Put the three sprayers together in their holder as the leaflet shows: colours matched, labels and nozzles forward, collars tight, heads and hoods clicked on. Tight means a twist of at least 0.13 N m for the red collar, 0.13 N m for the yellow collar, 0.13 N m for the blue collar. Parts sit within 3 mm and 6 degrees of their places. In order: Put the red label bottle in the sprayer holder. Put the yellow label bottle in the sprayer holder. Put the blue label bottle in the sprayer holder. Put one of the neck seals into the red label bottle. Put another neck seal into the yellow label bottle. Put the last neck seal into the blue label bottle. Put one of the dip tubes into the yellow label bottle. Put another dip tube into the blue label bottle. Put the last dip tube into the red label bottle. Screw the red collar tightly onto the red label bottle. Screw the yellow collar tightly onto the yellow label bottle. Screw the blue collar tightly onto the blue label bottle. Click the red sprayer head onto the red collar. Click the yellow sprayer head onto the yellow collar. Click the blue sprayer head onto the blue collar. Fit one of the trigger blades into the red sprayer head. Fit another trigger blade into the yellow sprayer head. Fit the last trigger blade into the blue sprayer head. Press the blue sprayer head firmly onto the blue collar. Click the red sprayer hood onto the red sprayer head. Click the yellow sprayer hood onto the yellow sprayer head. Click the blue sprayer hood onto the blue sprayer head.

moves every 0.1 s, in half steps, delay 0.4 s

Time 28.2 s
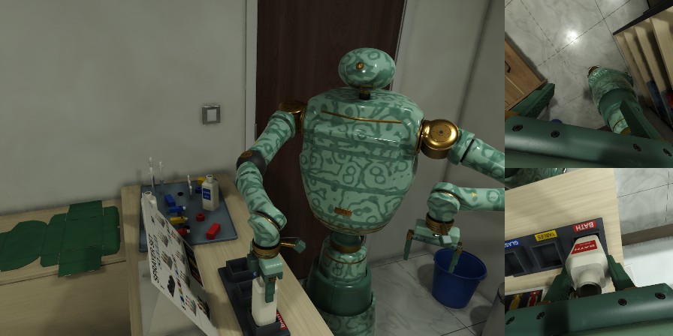C525 R511677437500600500533500406055e501619509 L631678468500600500410500544110e703618472

R501528502
R498528501
R498522501
R500514500498500501518
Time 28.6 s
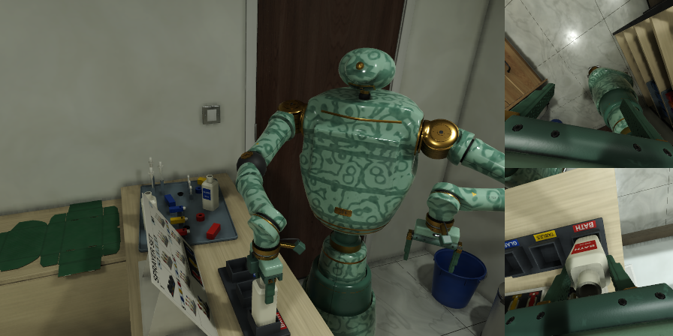C525 R511680438500600500534501406055e502620509 L631678468500600500410500544110e703618472

hold
hold
hold
hold
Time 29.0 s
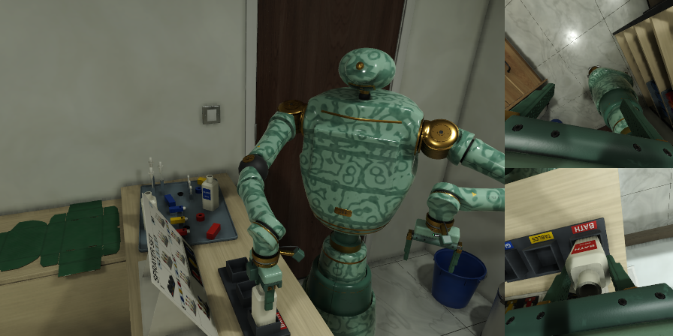C525 R511684438500600500534500406057e503623509 L631678468500600500410500544110e703618472

hold
R501480502
R499460503
R499434503
R498418505502500499503
R484416520
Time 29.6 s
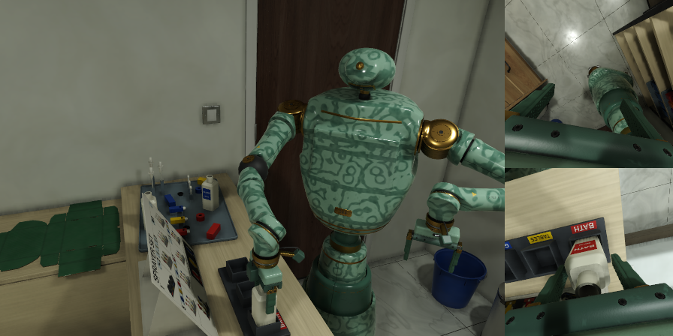C525 R511684438499600500534500406073e502622510 L631678468500600500410500544110e703618472

R468428538
R448448560500502500500
R438466574e419482564
R432474581
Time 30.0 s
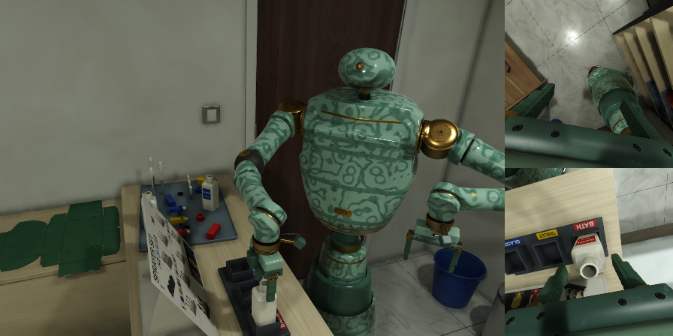C525 R510670438499600500534500406076e497616511 L631678468500600500410500544110e703618472

R427474584502502499500
R427474584
R426474583502502499500
R426472583
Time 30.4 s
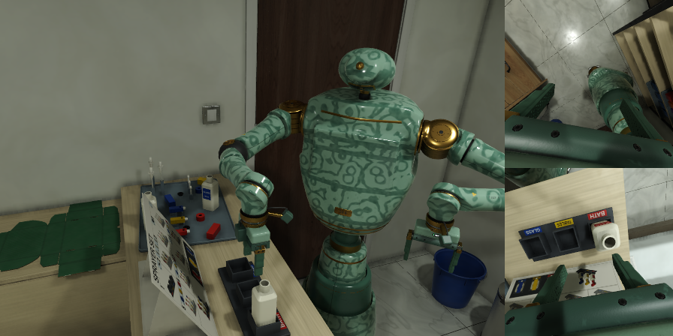C525 R499660451499600499533499406076e481612524 L631678468500600500410500544110e703618472

R426470583502502499500
R427470584
R426472587502502499500
R430472585
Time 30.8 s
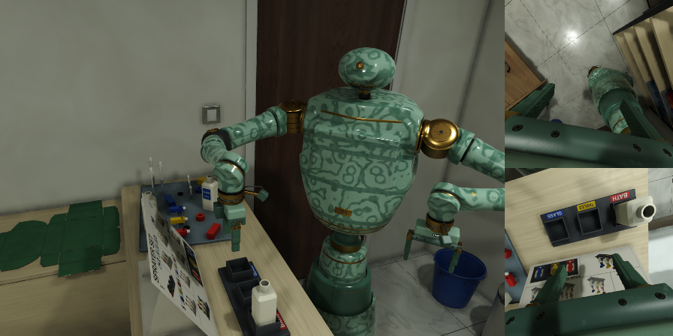C525 R484655468499600499532499405076e468610541 L631678468500600500410500544110e703618472

R432472581502502499500
R431470582
R427470584
R429472583502502499500
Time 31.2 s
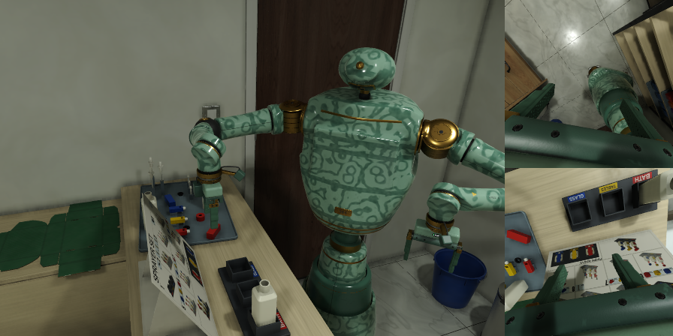C525 R469649485500600499530499405076e461606559 L631678468500600500410500544110e703618472

R430472581
R426474583
R427478584501502502500
R430484585
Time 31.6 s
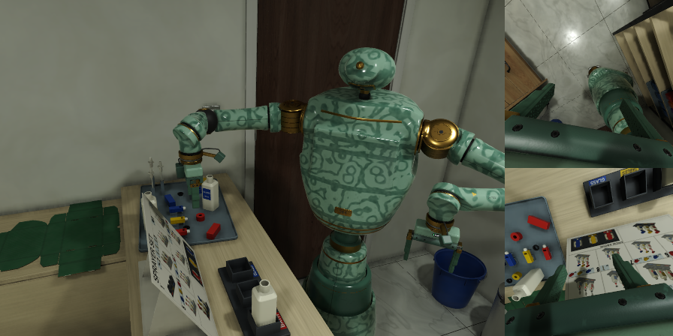C525 R452642505500600499529499404076e459603575 L631678468500600500410500544110e703618472

R430492585500502500500
R429504583
R429518583501502502500
R433540579501502502500
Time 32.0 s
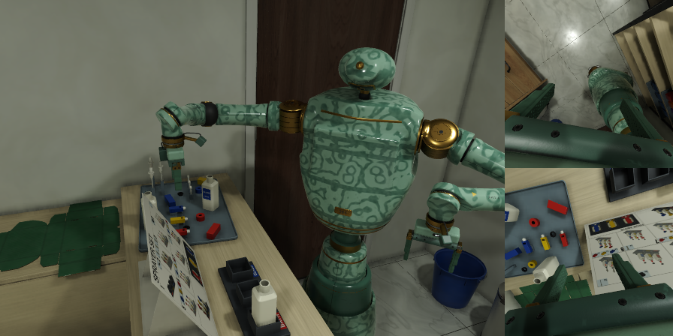C525 R439638520500600499528500404076e460601589 L631678468500600500410500544110e703618472

R438558571
R442568565500502500500
R444574561
R450570556501502502500
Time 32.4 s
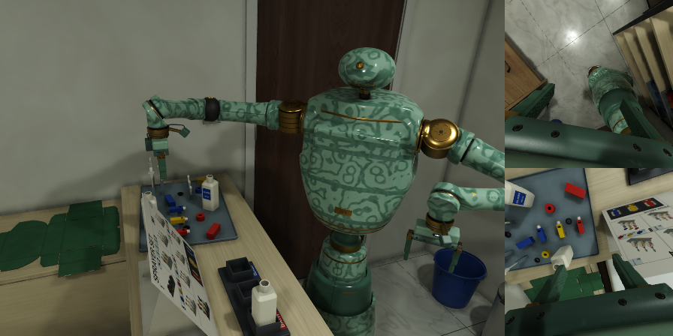C525 R423640537500600499527499404076e462600598 L631678468500600500410500544110e703618472

R457566550
R469558535501502502500
R481552519
R491540509
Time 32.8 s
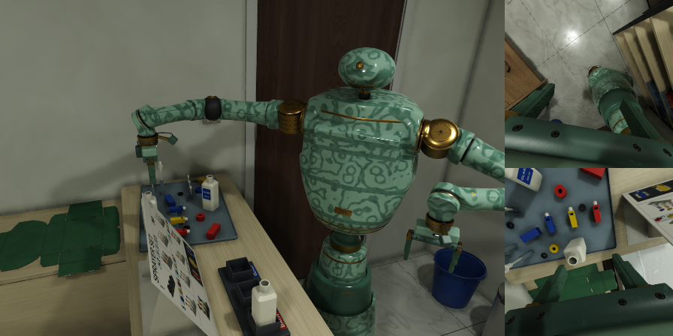C525 R411654551501600500526499404076e463601601 L631678468500600500410500544110e703618472

R497526504
R500512500
hold
hold
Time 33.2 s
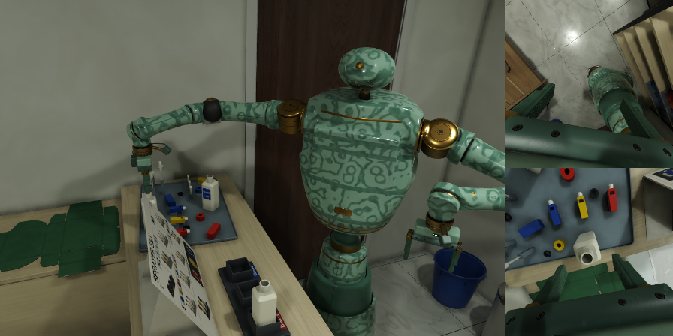C525 R405666558501600500525500403076e463603600 L631678468500600500410500544110e703618472

hold
hold
hold
R502500499
hold
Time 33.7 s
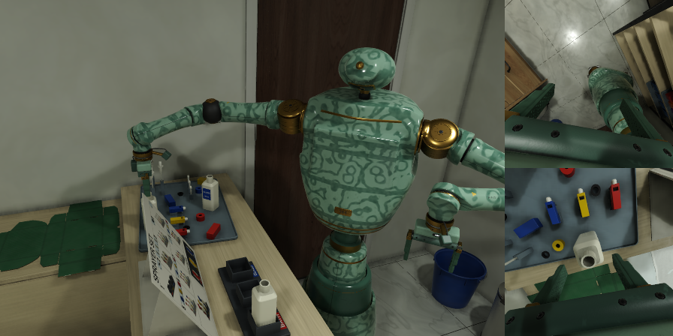C525 R405669558500600500525500403076e463604600 L631678468500600500410500544110e703618472

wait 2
R500502500500496500500
R498508501500490500500
R498520501500488500500
R501530502498490501500
R501544502
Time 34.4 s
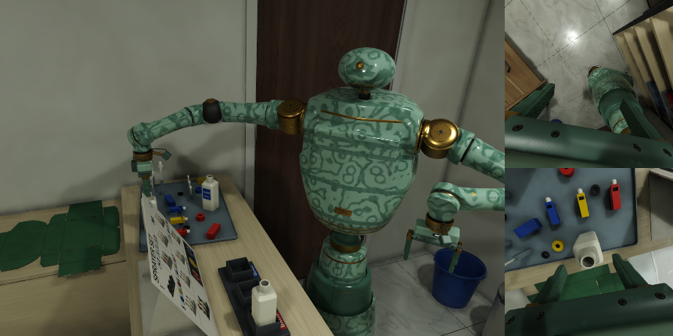C525 R405669558500600500526500403076e463604600 L631678468500600500410500544110e703618472

R501554502
R500552500
R498542501
R498528501
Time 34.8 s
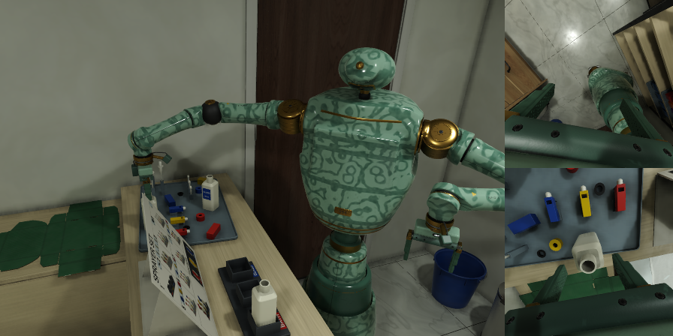C525 R405675558500600500533500405076e463605599 L631678468500600500410500544110e703618472

R498516501
R500508500
hold
hold
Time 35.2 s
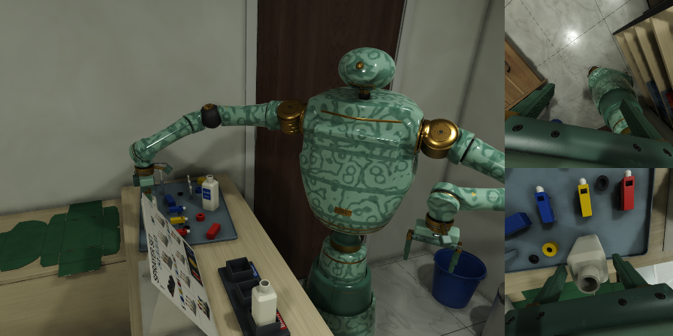C525 R405685558500600500533500405076e462608597 L631678468500600500410500544110e703618472

R500498500500500500460
R500498500500500500460
R500498500500500500460
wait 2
R500500500500500500460
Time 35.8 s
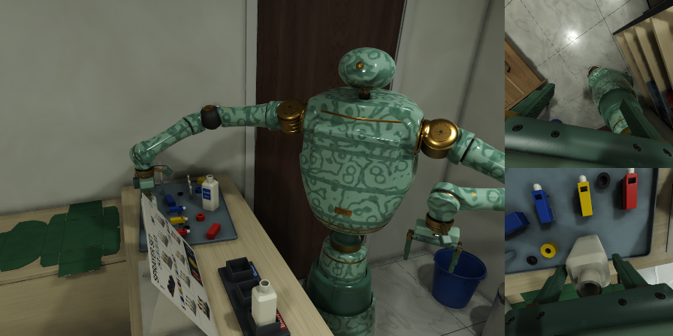C525 R405686558500600500533500405076e462609596 L631678468500600500410500544110e703618472

R500498500500500500490
R502490499500500500490
R503478501500500500490
R501470502
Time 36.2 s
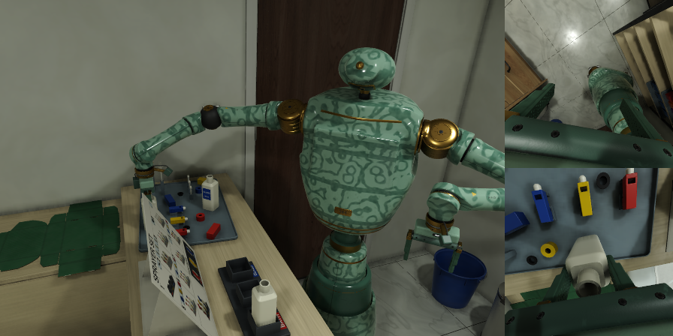C525 R405686558500600500533500405055e462609596 L631678468500600500410500544110e703618472

R501466502
R501474502
R501484502
R500492500
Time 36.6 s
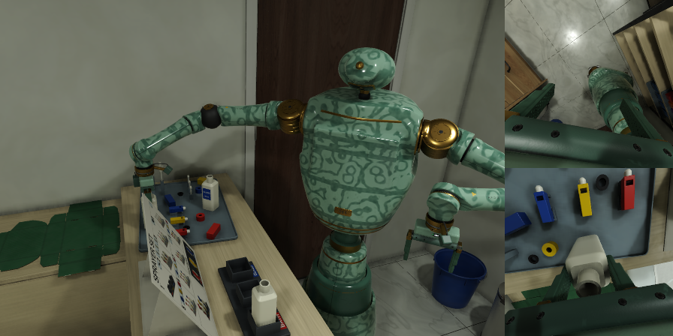C525 R405682558500600500533500405055e462607597 L631678468500600500410500544110e703618472

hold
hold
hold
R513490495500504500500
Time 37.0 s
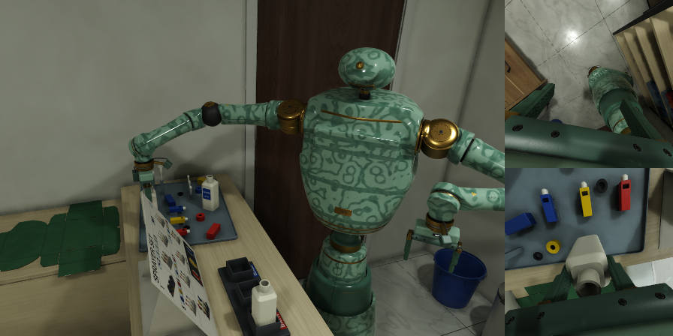C525 R405678558500600500533500405055e463606598 L631678468500600500410500544110e703618472

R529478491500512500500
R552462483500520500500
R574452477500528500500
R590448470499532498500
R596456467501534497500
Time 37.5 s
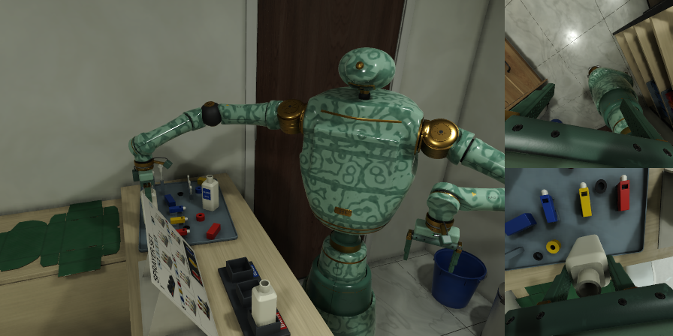C525 R407677557500600500530500405055e463604601 L631678468500600500410500544110e703618472

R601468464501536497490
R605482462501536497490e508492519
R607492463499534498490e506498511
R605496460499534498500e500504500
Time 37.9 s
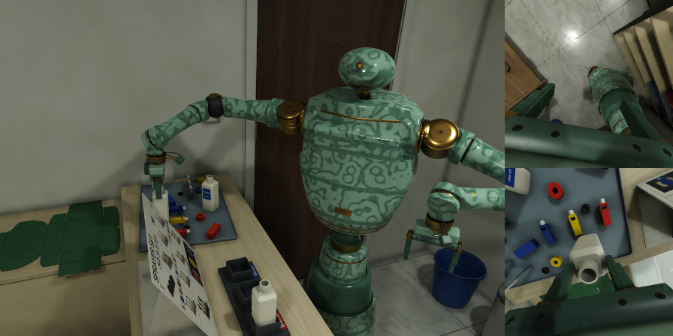C525 R422667552499600499510500401055e467598609 L631678468500600500410500544110e703618472

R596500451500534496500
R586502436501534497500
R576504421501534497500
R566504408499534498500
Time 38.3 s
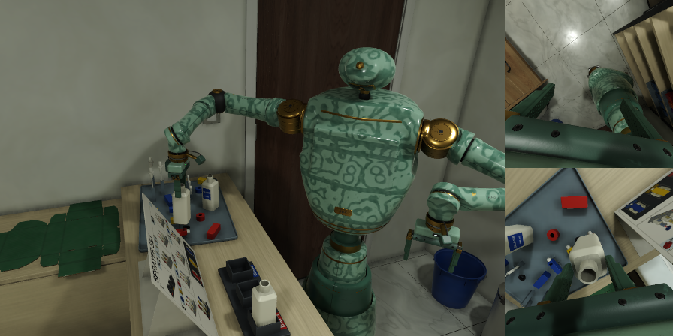C525 R444664544498600500485500401055e468597612 L631678468500600500410500544110e703618472

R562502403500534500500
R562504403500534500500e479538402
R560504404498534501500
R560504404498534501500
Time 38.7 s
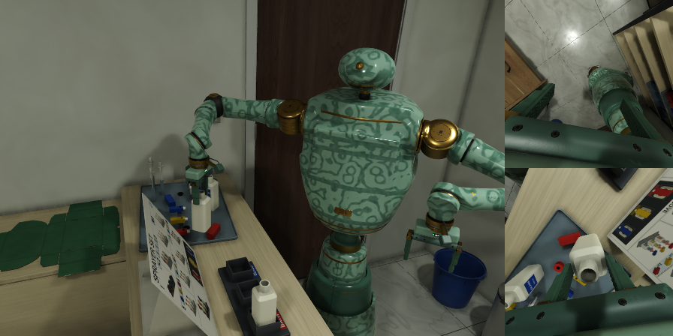C525 R461664530500600500461500408055e463604600 L631678468500600500410500544110e703618472

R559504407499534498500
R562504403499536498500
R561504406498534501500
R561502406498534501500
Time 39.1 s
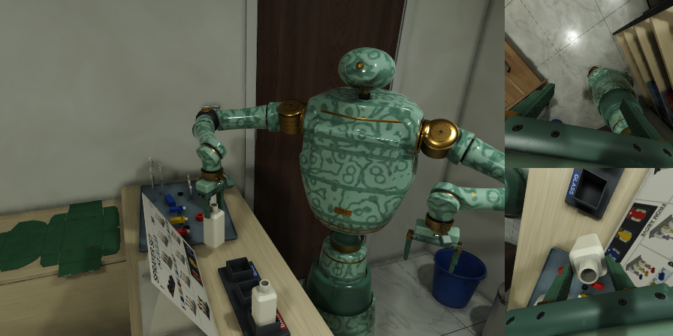C525 R474665509499600500439500421055e460611578 L631678468500600500410500544110e703618472

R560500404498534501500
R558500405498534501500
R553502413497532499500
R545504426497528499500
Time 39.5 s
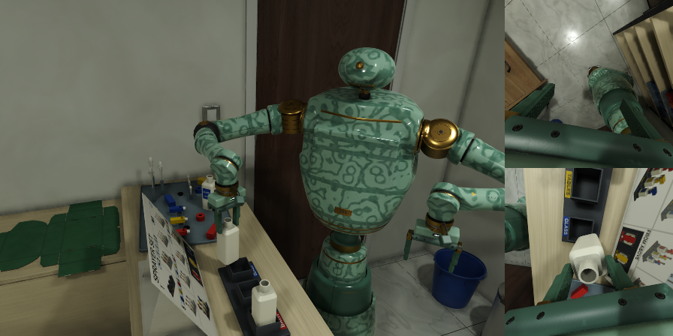C525 R487667489500600501421500438055e463614555 L631678468500600500410500544110e703618472

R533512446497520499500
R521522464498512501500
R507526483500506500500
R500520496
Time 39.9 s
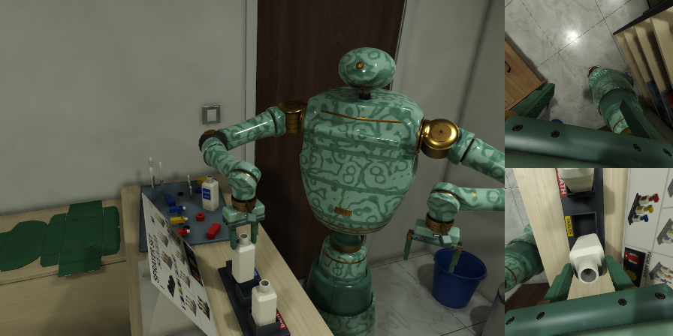C525 R499667469500600501408500461055e472614536 L631678468500600500410500544110e703618472

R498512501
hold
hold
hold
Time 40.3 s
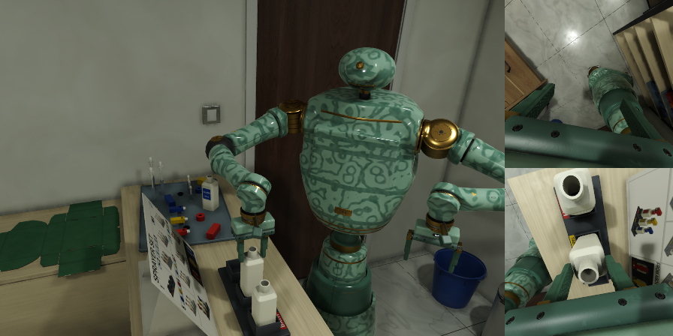C525 R502671463500600501406500466055e476617531 L631678468500600500410500544110e703618472

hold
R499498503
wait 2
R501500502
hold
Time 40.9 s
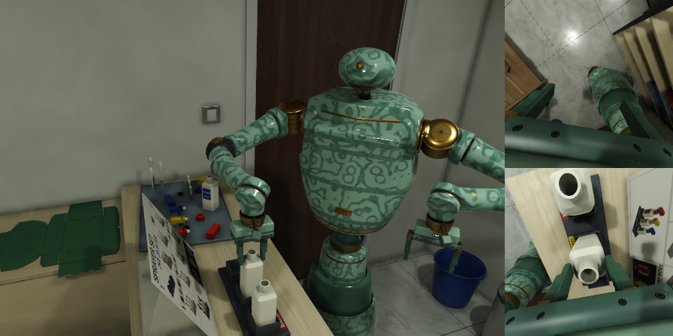C525 R502673464500600500406500466055e476617531 L631678468500600500410500544110e703618472

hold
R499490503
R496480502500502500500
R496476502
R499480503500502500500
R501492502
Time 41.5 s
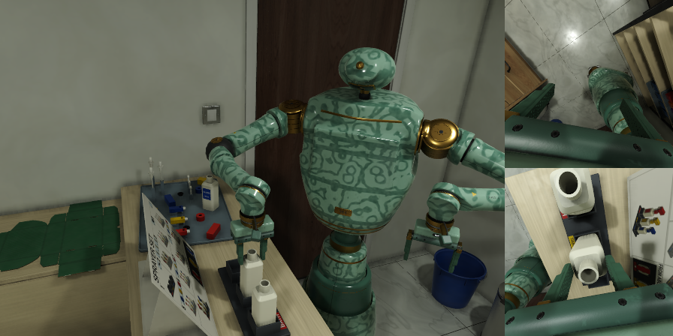C525 R502672464500600500406500466055e475617531 L631678468500600500410500544110e703618472

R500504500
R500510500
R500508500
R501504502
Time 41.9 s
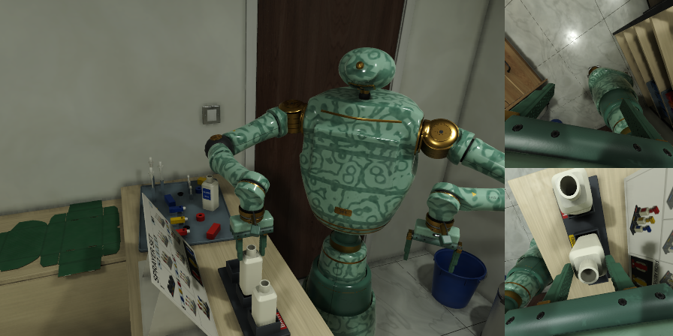C525 R502668464500600500405500468055e475615532 L631678468500600500410500544110e703618472

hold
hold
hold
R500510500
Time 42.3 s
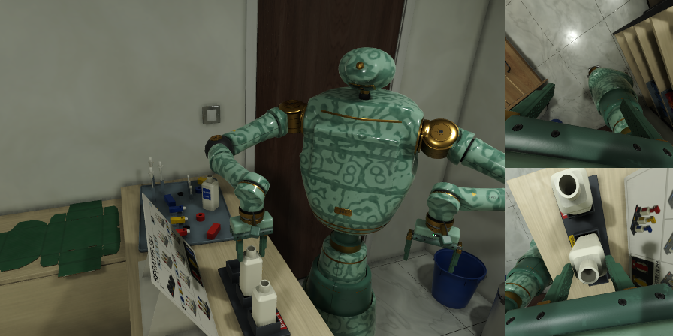C525 R502670464500600500405500467055e475616532 L631678468500600500410500544110e703618472

R501522502
R499530503
R501528502
R500520500
R501514502501500502518
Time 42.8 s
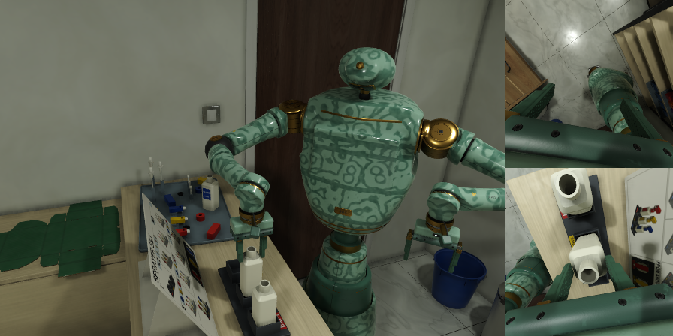C525 R502673464500600500405500467055e475617532 L631678468500600500410500544110e703618472

hold
hold
hold
hold
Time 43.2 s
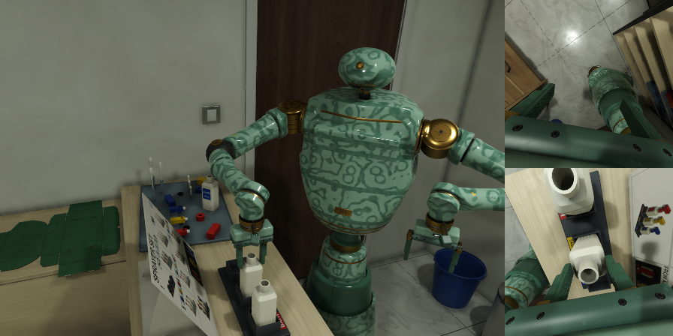C525 R502677464500600500405500467056e476620532 L631678468500600500410500544110e703618472

R500500500
hold
hold
hold
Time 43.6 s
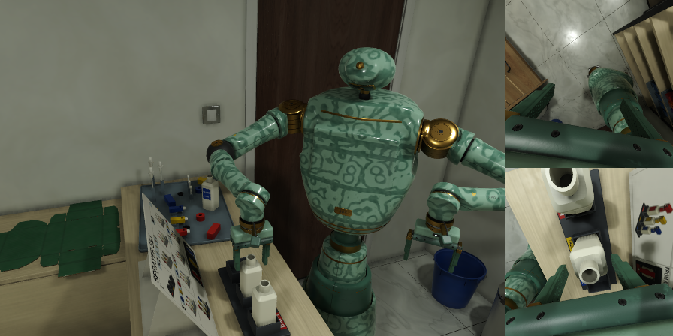C525 R502678464499600500405500467073e476620532 L631678468500600500410500544110e703618472

R501482502
R500462504
R496442514500504500500
R492434527500508500503
R484450554500516500500
R476472583502526499500
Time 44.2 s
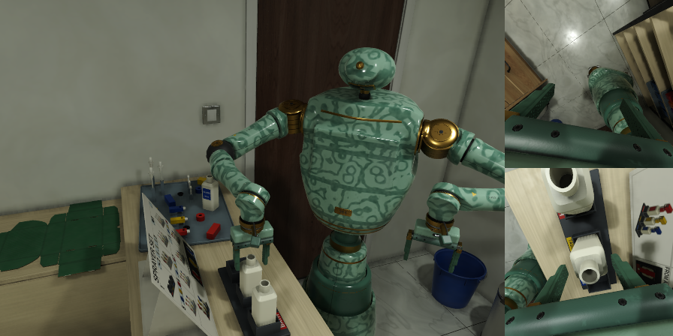C525 R502675464500600500405500468073e475618532 L631678468500600500410500544110e703618472

R469490603502532499500
R465494609502534499500
R463496613502536499500
R463498613502536499500
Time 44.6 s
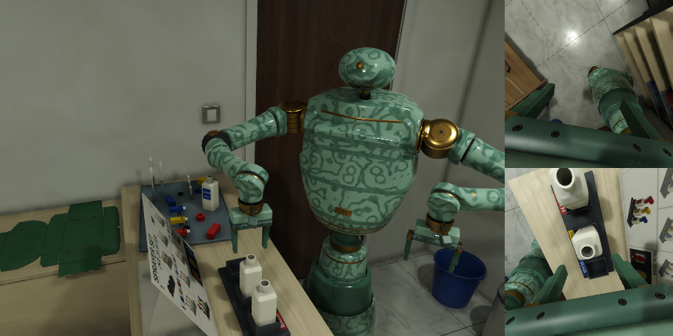C525 R499664475499600500402499479076e468611541 L631678468500600500410500544110e703618472

R463498613502536499500
R463498613502536499500
R464500615502536499500
R465502614502534499500
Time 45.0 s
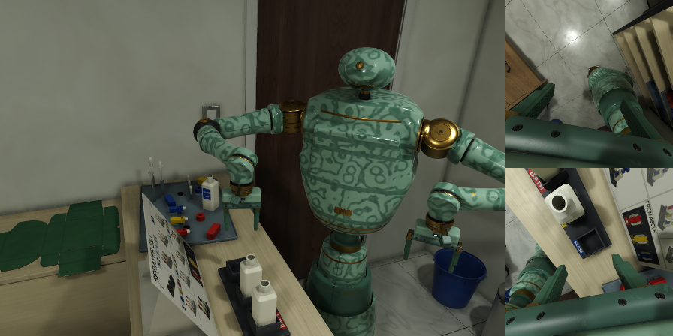C525 R492663495499600499400500501076e460607564 L631678468500600500410500544110e703618472

R465502612502532499500
R462500611502530499500
R463500613502522499500
R465502612502514499500
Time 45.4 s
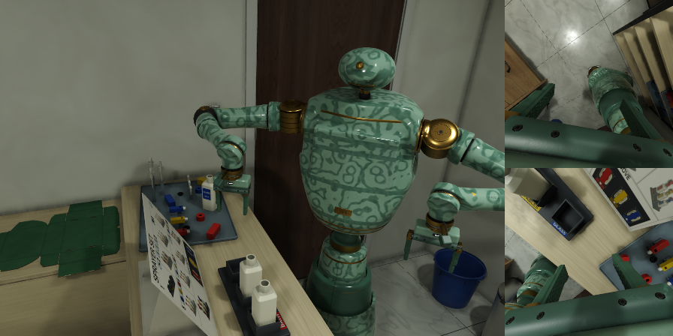C525 R484663518500600499404500526076e461604590 L631678468500600500410500544110e703618472

R466502611
R464500615
R465498614e585482591
R463498613e587492578
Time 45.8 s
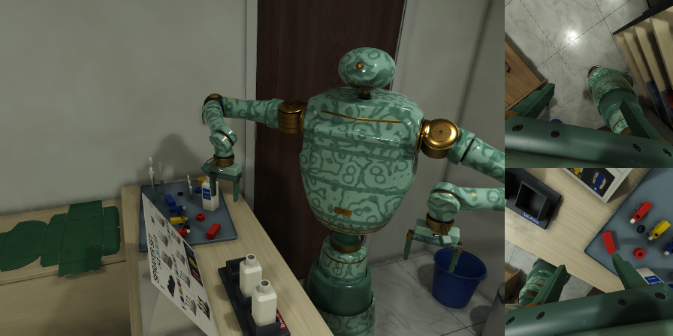C525 R476663541500600499410501544076e470598616 L631678468500600500410500544110e703618472

R464500610e585496566
R463500608e579498555
R468502601e571502544
R472504592e557506531
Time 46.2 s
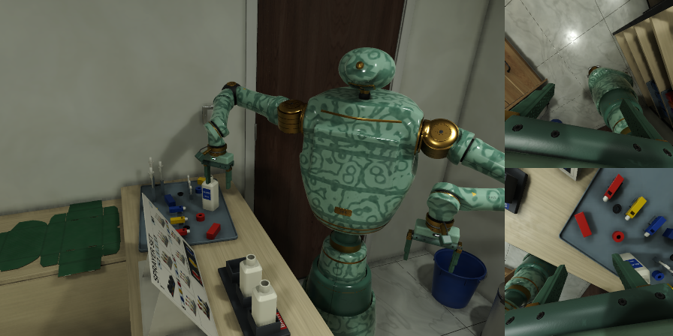C525 R469663565500600499411501545076e488593637 L631678468500600500410500544110e703618472

R479514568e537510519
R485522544e522514511
R492526523e505514502
R498520508e500510500
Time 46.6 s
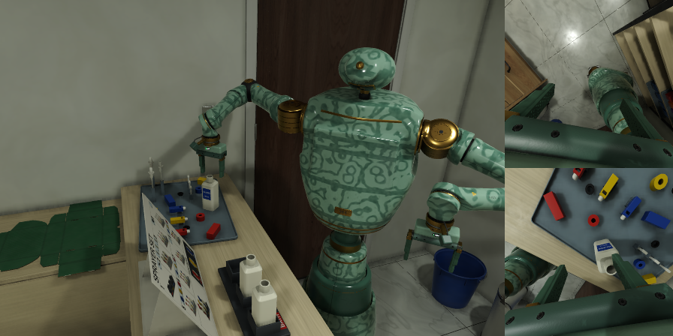C525 R461663587501600499411501545076e504594646 L631678468500600500410500544110e703618472

R500512500e497506499
hold
R500500500
hold
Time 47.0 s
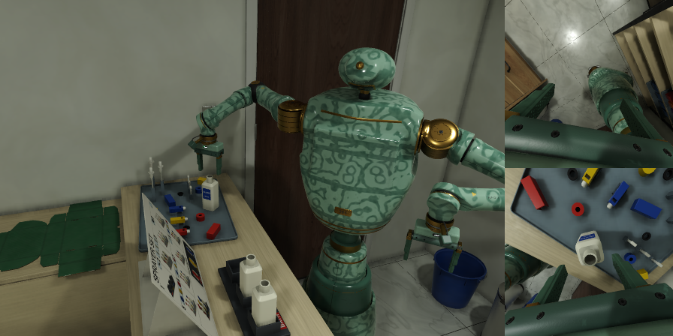C525 R459668596501600500411501545076e506597648 L631678468500600500410500544110e703618472

R500502500
R498514501
R498528501500498500500
R500546500e491522496
R502556499e491528496
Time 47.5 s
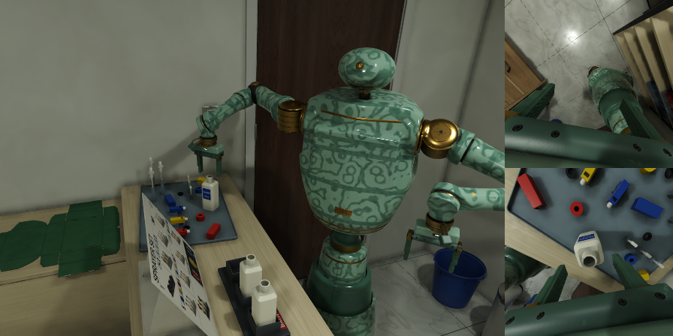C525 R459669596500600500411500545076e506597648 L631678468500600500410500544110e703618472

R500554500e490528494
R498544501e494522497
R500530500e496516497
R500518500
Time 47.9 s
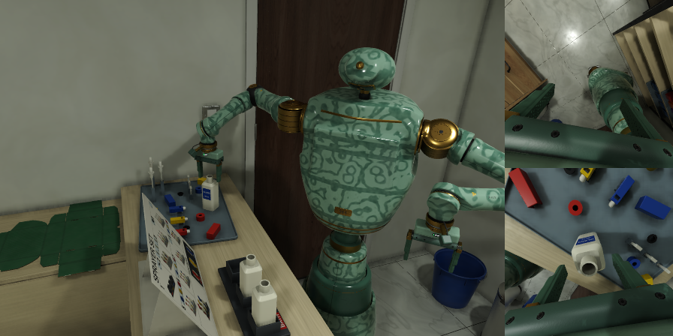C525 R459678596501600500410501544076e505601647 L631678468500600500410500544110e703618472

R500508500
hold
hold
R500500500500500500460
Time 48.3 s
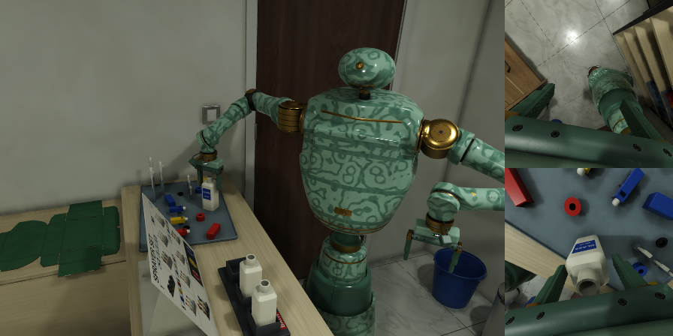C525 R458685596500600500410501544076e503605646 L631678468500600500410500544110e703618472

R500500500500500500460
R500500500500500500460
R500500500500500500490
R500498500500500500490
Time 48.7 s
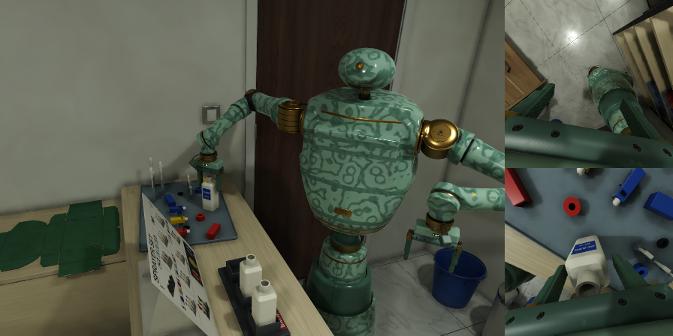C525 R458686596500600500410500544058e503605646 L631678468500600500410500544110e703618472

R500488500500500500490
R500478500
R502470499
R500468500
R500476500e507492505
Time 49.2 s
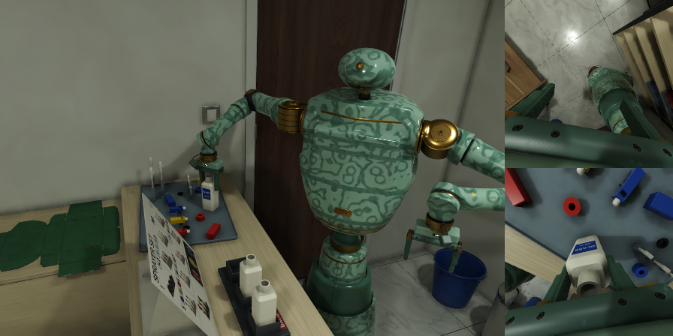C525 R458685596500600500410500544055e503604646 L631678468500600500410500544110e703618472

R501486502e503498501
R501494502e504498503
Re499502498
hold
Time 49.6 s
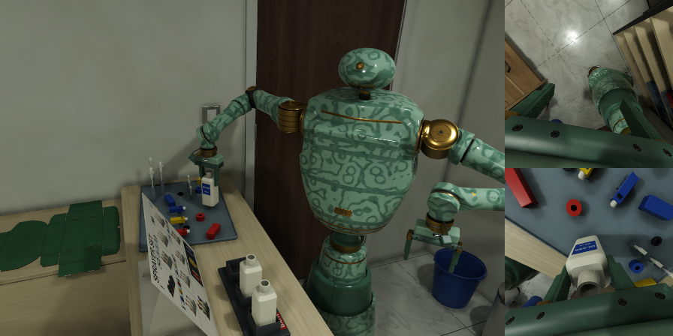C525 R458679595500600500410500544055e504601647 L631678468500600500410500544110e703618472

hold
R500482500
R504468498500496500500
R509468479500484500500
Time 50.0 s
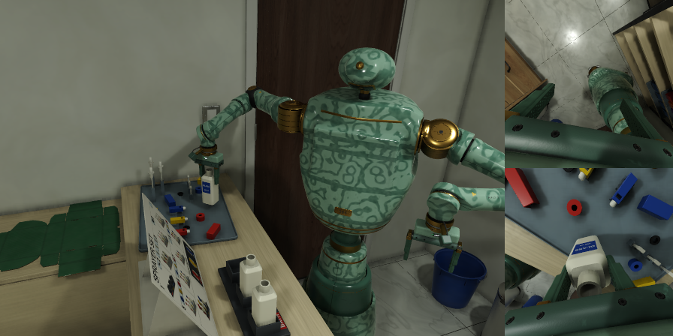C525 R458678596500600500410500544055e504602647 L631678468500600500410500544110e703618472

R515478456500472500500e478500489
R521488430500456500500e459506479
R529494410500442500500e442506468
R534494398500436500500e429506456
